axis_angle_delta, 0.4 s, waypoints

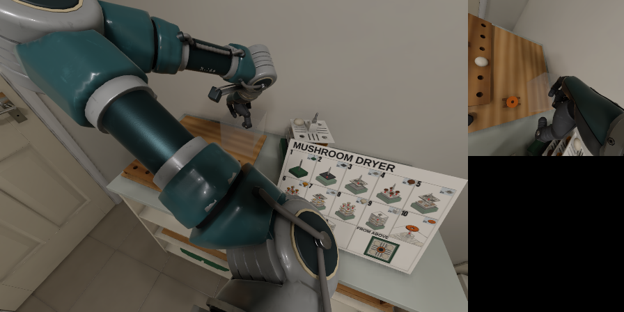R 251 -548 268, -14 -9 -99, 76 -64 -5, 30, tips 16 16 107, 16 78 107, 6 44 74, -10 40 66, -21 39 60. Base. Head -68 45. Camera 83 -80 613, 26 -65 -71, -93 -37 0

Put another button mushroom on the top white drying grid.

position: 10.5 8.6 -10.2; rotation: 0.17 -0.10 0.98 28.1; gripper: 3.0; thumb: 0.0 0.1 0.0; index: -0.1 0.0 0.0; middle: 0.0 0.0 0.0; ring: 0.0 0.0 0.0; little: 0.0 0.0 0.0
